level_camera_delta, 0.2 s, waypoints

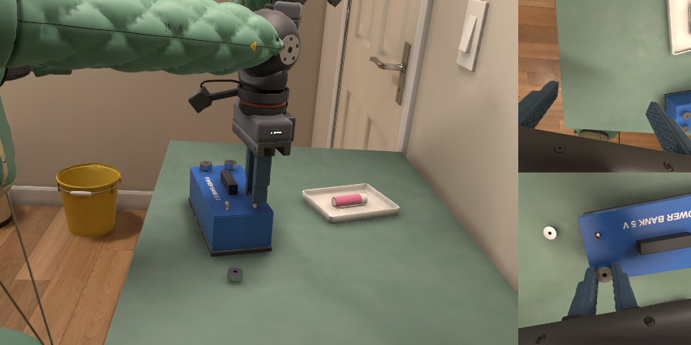R 18 323 727, 0 100 0, -34 0 94, 18. L 63 209 1079, 0 100 0, -11 0 -99, 110. Camera 416, 3 38 93, 100 -7 0

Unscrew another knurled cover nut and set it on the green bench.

R500492501500500500491 L500499501
